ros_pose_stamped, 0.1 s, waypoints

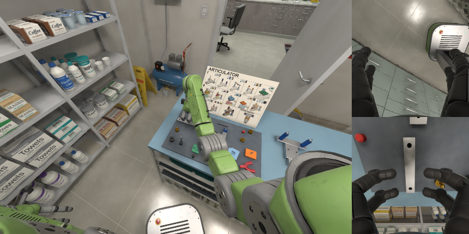R 602 -181 76, -1 -1 -100, -84 55 0, 40, tips 18 -28 131, 18 28 130, -18 28 130, -18 -28 130. L 203 463 86, 0 0 -100, 0 -100 0, 126, tips 18 74 147, 18 -74 147, -18 -74 147, -18 74 147. Base. Head -10 50. Camera 109 -12 700, 63 -11 -77, -17 -98 0
right_pose: {position: {x: 0.6018, y: -0.1809, z: 0.0762}, orientation: {x: 0.475, y: -0.880, z: 0.000, w: 0.005}}
right_gripper: {position: 0.0397}
right_thumb: {thumb_x: 0.0182, thumb_y: -0.0281, thumb_z: 0.1307}
right_index: {index_x: 0.0184, index_y: 0.0276, index_z: 0.1302}
right_middle: {middle_x: -0.0184, middle_y: 0.0277, middle_z: 0.1302}
right_ring: {ring_x: -0.0184, ring_y: -0.0280, ring_z: 0.1303}
left_pose: {position: {x: 0.2025, y: 0.4630, z: 0.0862}, orientation: {x: 1.000, y: 0.000, z: -0.001, w: 0.001}}
left_gripper: {position: 0.1261}
left_thumb: {thumb_x: 0.0184, thumb_y: 0.0740, thumb_z: 0.1466}
left_index: {index_x: 0.0184, index_y: -0.0741, index_z: 0.1465}
left_middle: {middle_x: -0.0184, middle_y: -0.0741, middle_z: 0.1465}
left_ring: {ring_x: -0.0184, ring_y: 0.0741, ring_z: 0.1465}
base: {forward: 0.0000, left: 0.0000, turn_left: 0.000}
head: {pan: -0.174, tilt: 0.877}

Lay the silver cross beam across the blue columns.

right_pose: {position: {x: 0.6054, y: -0.1763, z: 0.0696}, orientation: {x: 0.475, y: -0.880, z: 0.000, w: 0.000}}
right_gripper: {position: 0.0396}
right_thumb: {thumb_x: 0.0182, thumb_y: -0.0285, thumb_z: 0.1305}
right_index: {index_x: 0.0184, index_y: 0.0283, index_z: 0.1304}
right_middle: {middle_x: -0.0184, middle_y: 0.0283, middle_z: 0.1304}
right_ring: {ring_x: -0.0184, ring_y: -0.0283, ring_z: 0.1304}
left_pose: {position: {x: 0.2023, y: 0.4621, z: 0.0867}, orientation: {x: 1.000, y: 0.000, z: 0.000, w: 0.000}}
base: {forward: -0.0002, left: -0.0003, turn_left: 0.000}
head: {pan: -0.165, tilt: 0.878}
